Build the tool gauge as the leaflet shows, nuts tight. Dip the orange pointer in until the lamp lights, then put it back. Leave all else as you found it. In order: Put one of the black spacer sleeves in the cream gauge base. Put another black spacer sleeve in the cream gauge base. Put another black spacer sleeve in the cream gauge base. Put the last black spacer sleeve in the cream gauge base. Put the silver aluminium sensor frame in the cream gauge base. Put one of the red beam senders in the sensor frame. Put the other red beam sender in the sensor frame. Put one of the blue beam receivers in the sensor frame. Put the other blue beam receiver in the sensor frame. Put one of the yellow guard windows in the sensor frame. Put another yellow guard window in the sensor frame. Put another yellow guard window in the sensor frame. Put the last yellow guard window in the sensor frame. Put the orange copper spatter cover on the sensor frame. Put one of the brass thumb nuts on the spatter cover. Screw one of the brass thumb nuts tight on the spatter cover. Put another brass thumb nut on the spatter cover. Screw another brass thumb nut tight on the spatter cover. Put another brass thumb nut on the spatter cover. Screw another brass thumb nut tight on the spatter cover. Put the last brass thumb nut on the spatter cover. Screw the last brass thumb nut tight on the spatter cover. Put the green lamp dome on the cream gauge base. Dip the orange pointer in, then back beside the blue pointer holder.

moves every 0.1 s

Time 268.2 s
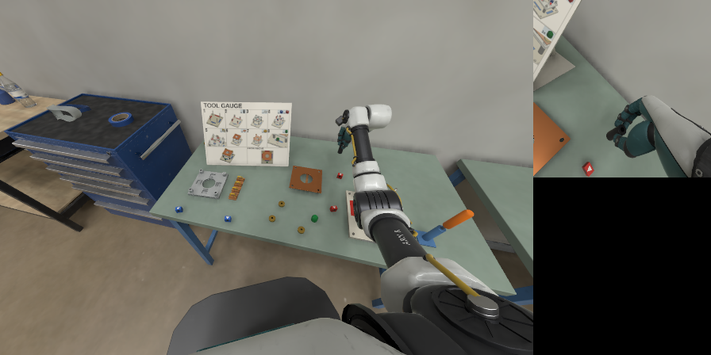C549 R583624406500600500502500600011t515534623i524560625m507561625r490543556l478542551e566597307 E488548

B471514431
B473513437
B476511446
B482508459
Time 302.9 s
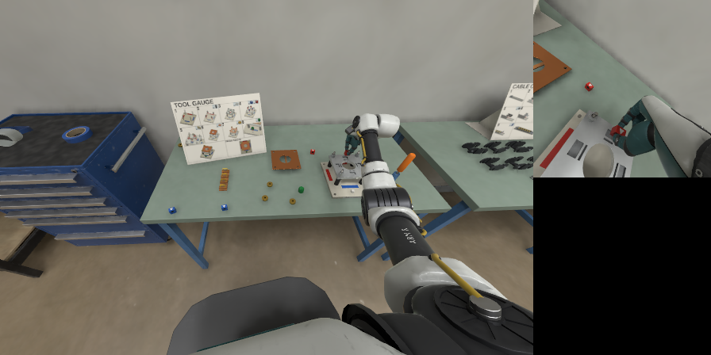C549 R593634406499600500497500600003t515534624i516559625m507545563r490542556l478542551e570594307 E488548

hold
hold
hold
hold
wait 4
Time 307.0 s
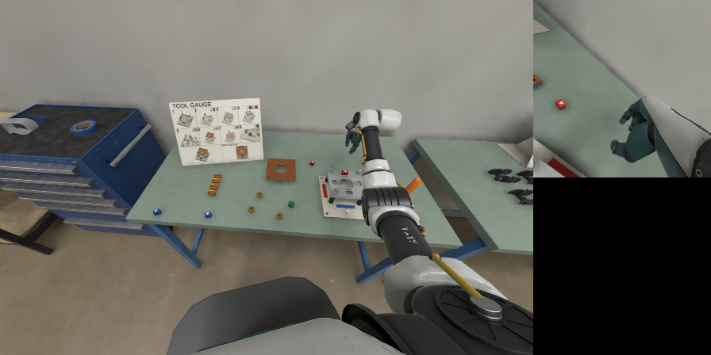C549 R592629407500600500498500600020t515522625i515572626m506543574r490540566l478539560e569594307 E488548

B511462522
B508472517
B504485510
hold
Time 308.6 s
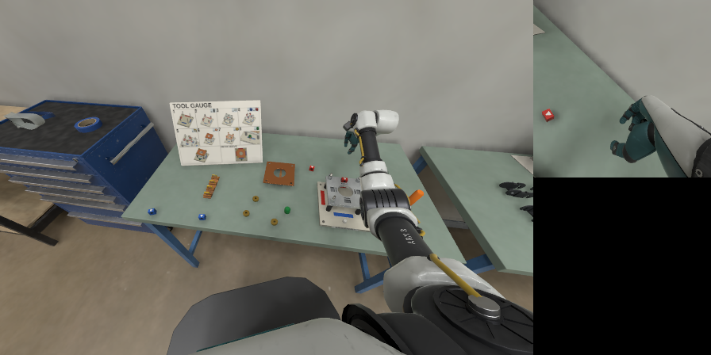C549 R589629406500600500501500600023t515521625i515574626m506543574r490540566l478539560e569595307 E488548

R456515496500513500500
R448517496500516500500
R444520495500517500500
R445520495500517500500
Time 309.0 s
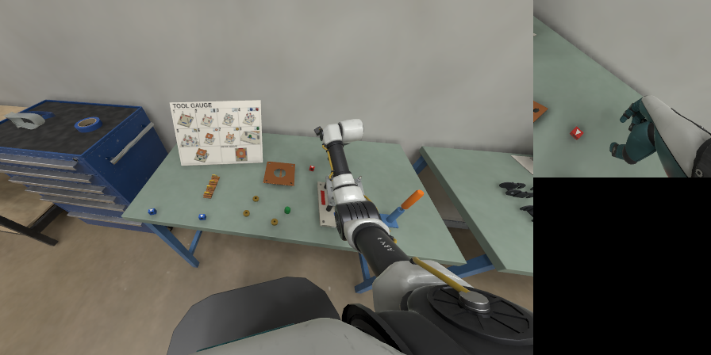C549 R569637405500600500523500597026t515519624i515576626m506543574r490540566l478539560e556605304 E488548

R453518496500515500500
R461516497500512500500
R476515497500507500500
R490513498
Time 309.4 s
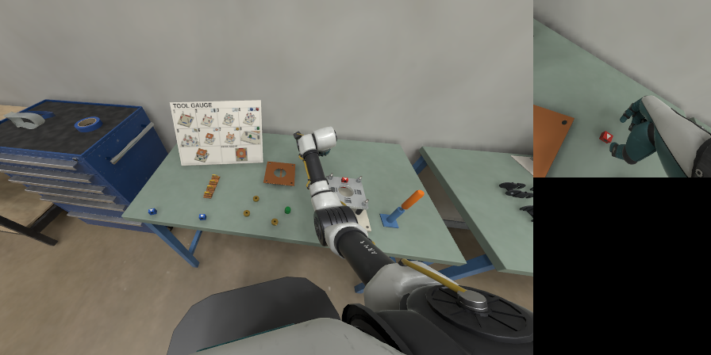C549 R556645405500600500537500593026t515519624i515576626m506543574r490540566l478539560e543609302 E488548

R498508498
hold
hold
R499497499
hold
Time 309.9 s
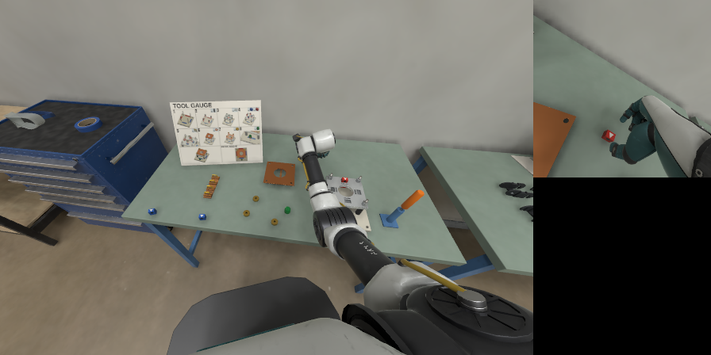C549 R556646405500600500537500593026t515519624i515576626m506543574r490540566l478539560e543609302 E488548

R499502499500501499500t500504499i500496499
R499511499t501510498i501490498m500500498r500500499l501500499
R498518499t500504500i500496500m499500500r499500500l501500500
R499519498t501507499i501493499m500500498r500500499l500500499
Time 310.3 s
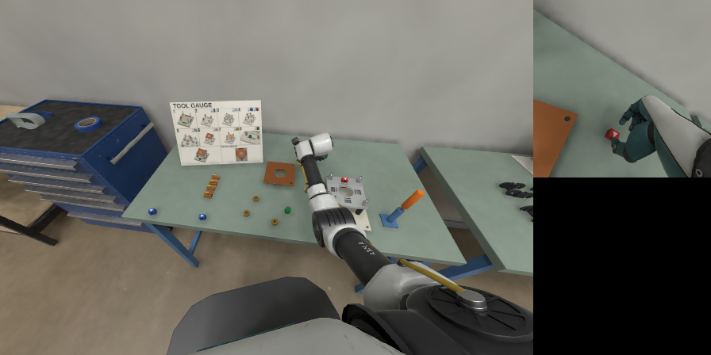C549 R556652405500600500538500593016t515525624i516569625m506543573r490540565l479539559e542610302 E488548

R499516498t500499500i499500500m500500501r500500501l500500501
R499511498t500506499i500493499m500500499r500500499l500500499
R499506499t499496501i499503501m500500502r500500501l500500501
hold
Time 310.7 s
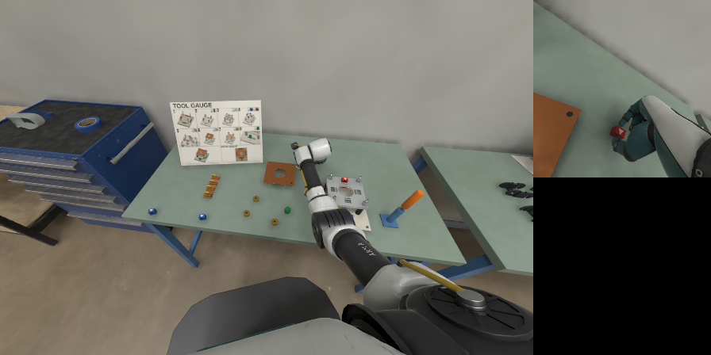C549 R556657405500600500538500593014t515526624i515567625m506543574r490540566l478539559e542610301 E488548

hold
Ri500502500
hold
Rt500505500i500495500
Ri500495500
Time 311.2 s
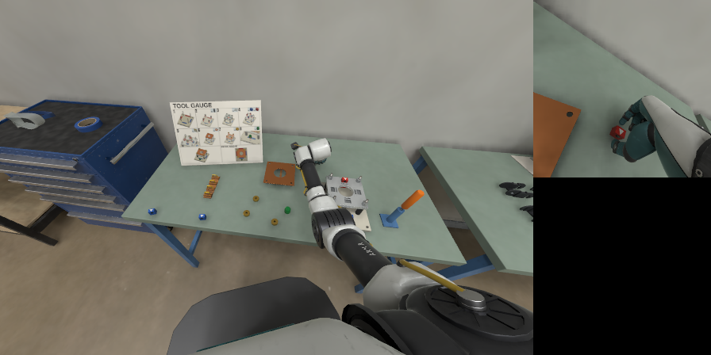C549 R556656405500600500538500593015t515526624i515568626m506543575r490540566l478539560e542610301 E488548

Ri500495500
Rt500504500i500495500
Ri500495500
Rt500503500i500495500
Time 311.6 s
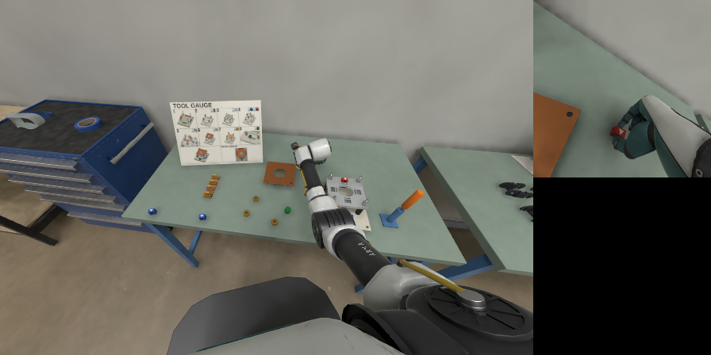C549 R556656405500600500538500593007t515530624i515562626m506543575r490540566l478539560e542610301 E488548

Rt500504500i500494500
Rt500504500i501495500
Rt500501500i500498499
Rt501506498i502492497m500500498r500500499l501500499
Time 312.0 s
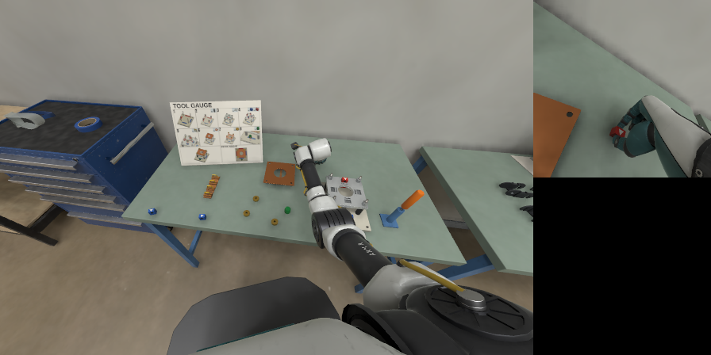C549 R556656405500600500538500593005t515531625i516559626m506543575r490540566l478539560e542610301 E488548

Rt501513496i502486495m500500497r500500497l501500497
Rt502517494i503484494m500500497
R499496499m500500497r500500497l501500497
R499484498t502517494i503484494m500500497r500500497
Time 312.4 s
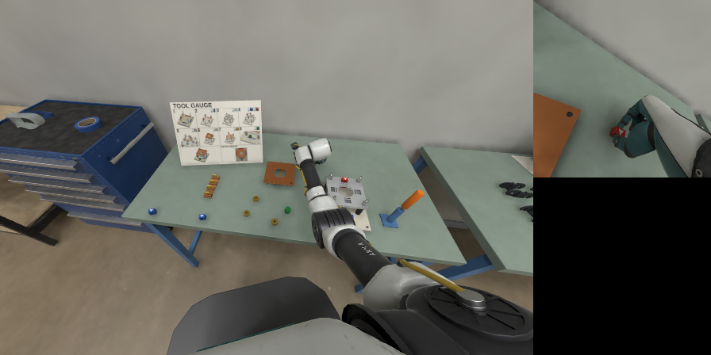C549 R556656405500600500538500593003t515533624i517558625m506543571r490540563l479539556e542610301 E488548

R500472497500498500500m500500497r500500497l500500498
R502468492500492500500m500500497r500500497l500500498
R503472486499485500500
R504476482499481500500t502516495i502483493m500500497r500501497l500501498
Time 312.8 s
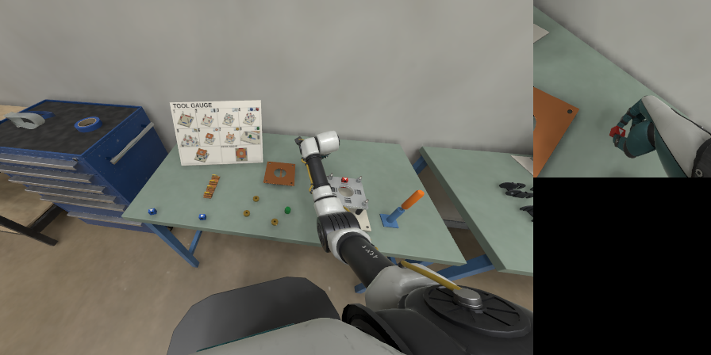C549 R557645401500600500525500597002t515533624i517558626m506543567r490540559l479540554e545612299 E488548

R504479481500480500500
R504480481500479500500m500500497l500501498
R503480481500479500500
R503479482499480500500t503516495m500501498r499501499l500501498
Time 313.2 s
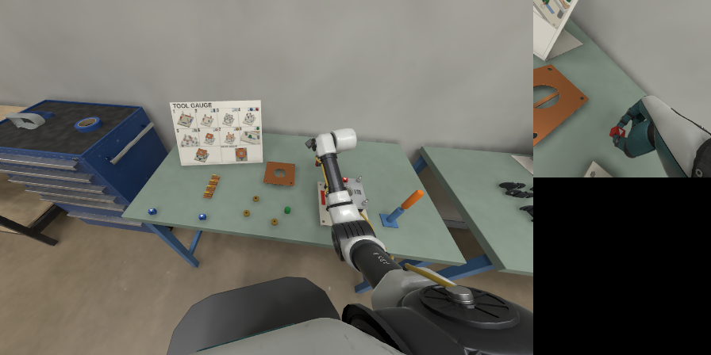C549 R558637394501600500496500600003t515533624i517558625m507544564r490541557l478541552e555615295 E488548

R503479482499480500500
R504479482499480501500
R504480481500479501500m500501499r500502499
R504480481500480501500
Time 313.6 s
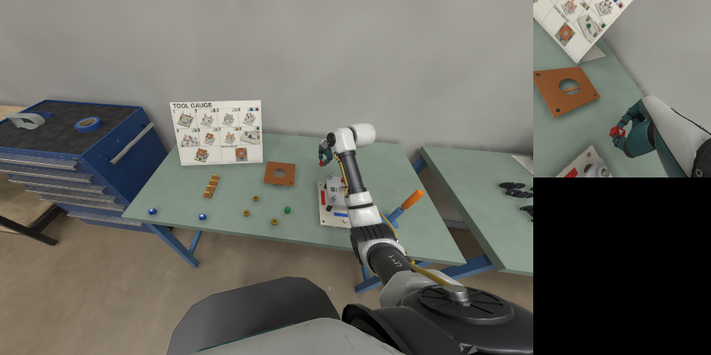C549 R560630387501600500468500595003t515533624i517557625m506545563r490542556l478542551e566613292 E488548

R504482482500480501500
R504486482499480500500
R504491482499480500500
R503497482499480501500
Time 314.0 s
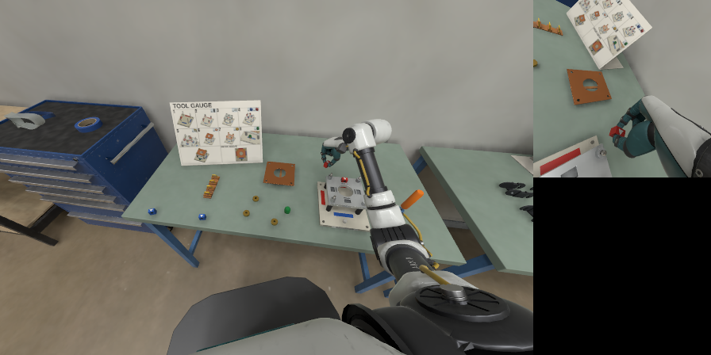C549 R561625380501600500443501582004t515533624i517557625m506545562r490543556l478542551e577610289 E488548

R504501481500480501500
R504504481500480501500
R504503482500480500500t503517495
R503504482499480500500
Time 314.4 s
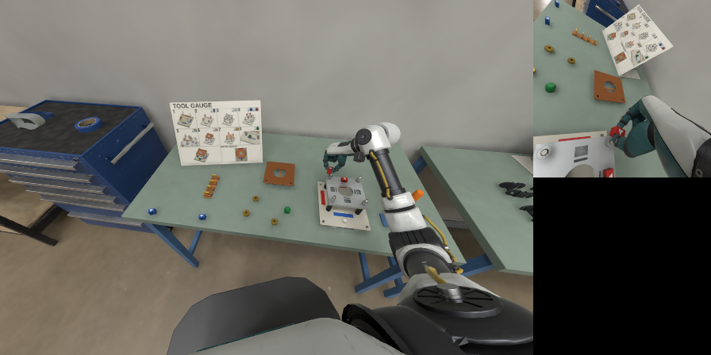C549 R563627373501600500422500563003t516533624i517558625m506545562r490543556l478542551e586606285 E488548

R503504482499480500500
R504504481500480501500
R504504481500480501500
R504504481500480500500
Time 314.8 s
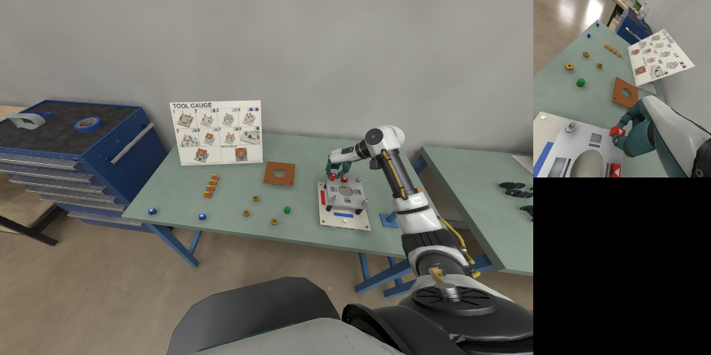C549 R565630366500600500408500538003t516533624i517558625m506545562r490543556l478542551e591603283 E488548

R503503483500481500500
R503504484499482500500
R502505487499486500500
R501508492500491500500t504517494i501484494
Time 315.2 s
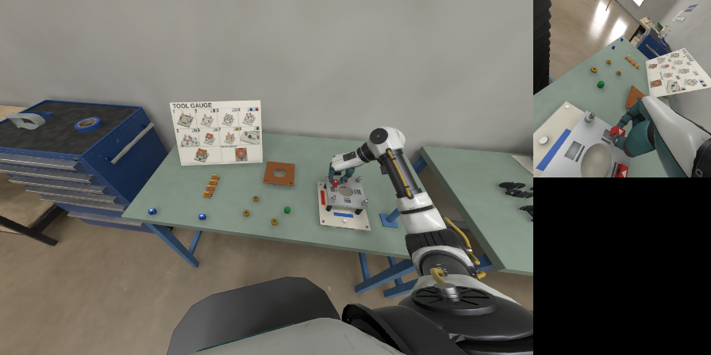C549 R566632360500600500401500516003t516533624i517558625m506545562r490543556l478542551e593602282 E488548

R500510496
R499507498
hold
hold
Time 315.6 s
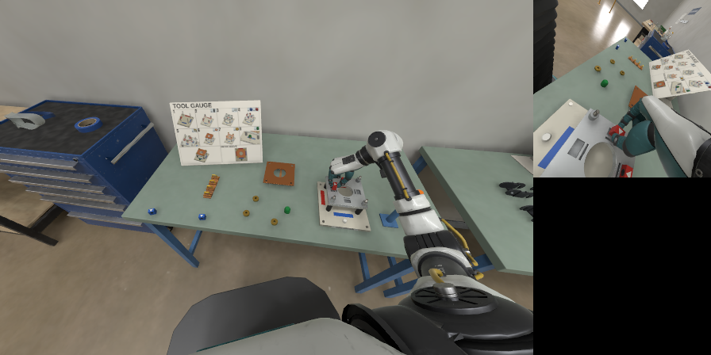C549 R566635359500600500401500514003t518534624i516558626m507545562r490543556l478542551e592603282 E488548

Rt500516495
hold
hold
hold
R499499500
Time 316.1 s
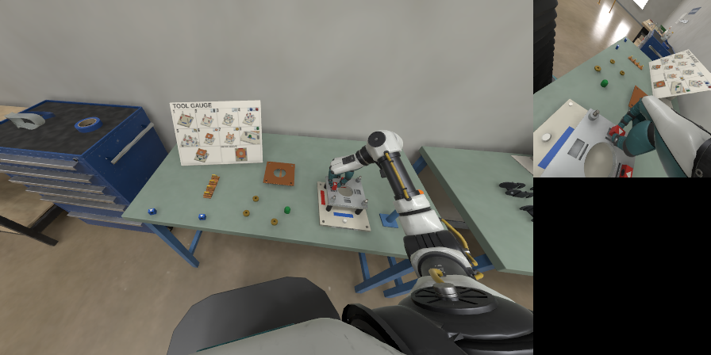C549 R566635360500600500401500515003t517534624i516558626m507545562r490543556l478542551e592603282 E488548

hold
hold
hold
hold
Rt499516494i503483493
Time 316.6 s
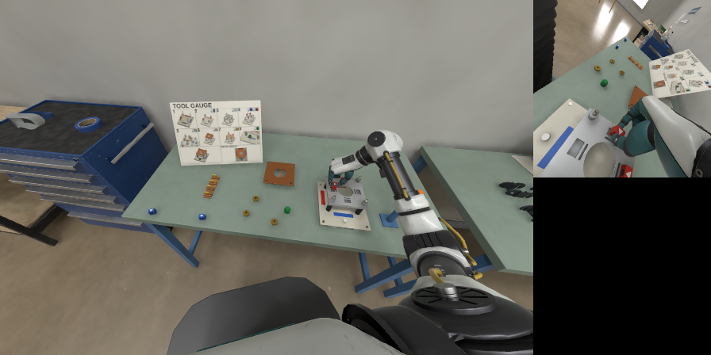C549 R566635360500600500401500515003t517534624i516558626m507545562r490543556l478542551e592603282 E488548

hold
hold
hold
R499499498501497501500
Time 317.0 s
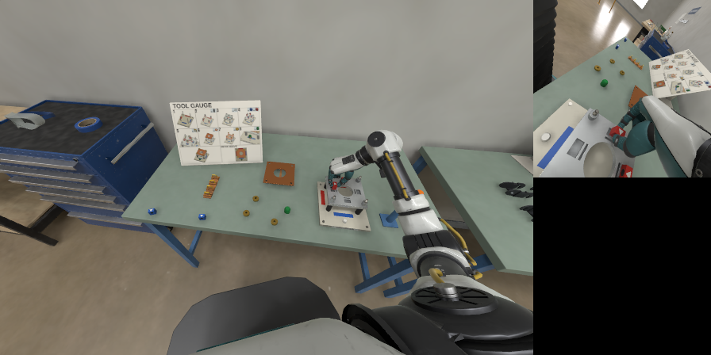C549 R566635360500600500401500515003t516533624i516558625m507545562r490543556l478542551e592603282 E488548

R499499498501494501500
R499499498502493501500
R498499498502494501500
R498499498502496501500
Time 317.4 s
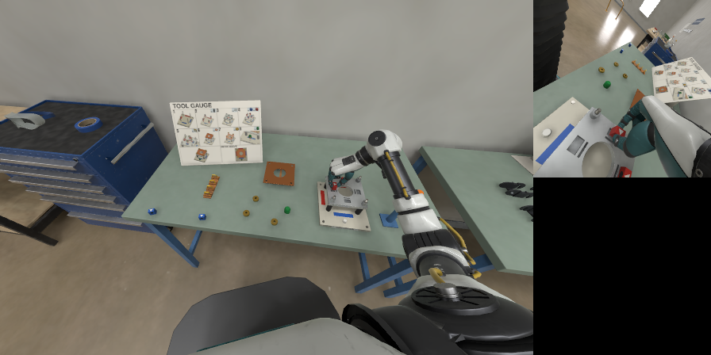C549 R566636359499600502400498507003t515533624i516558625m507545562r490543556l478542551e591603282 E488548

R499499498501497501500
hold
hold
hold
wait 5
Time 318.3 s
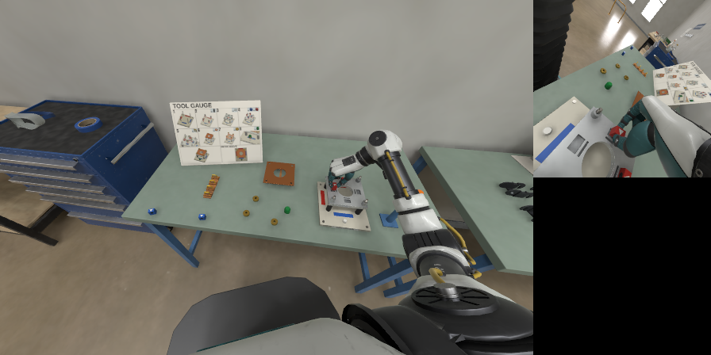C549 R566636359497600503400497504003t515533624i516558625m507545562r490543556l478542551e592603283 E488548

R498499499500503500500
R498500499499507500500
R499500499499508500500
R499500499500507500500
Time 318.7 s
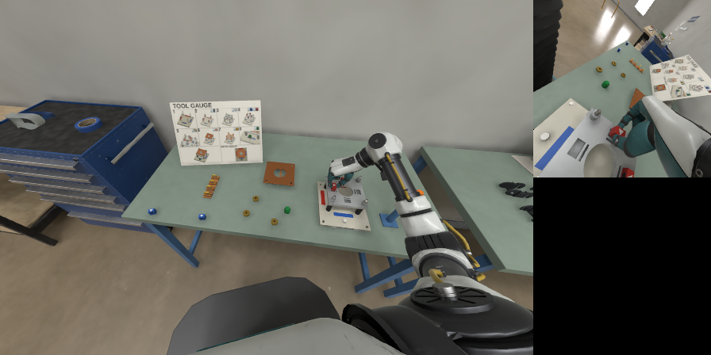C549 R565637359497600502401497512003t515533624i516558625m507545562r490543556l478542551e593603281 E488548

R499501499
R499503499
R499504499
R499505499
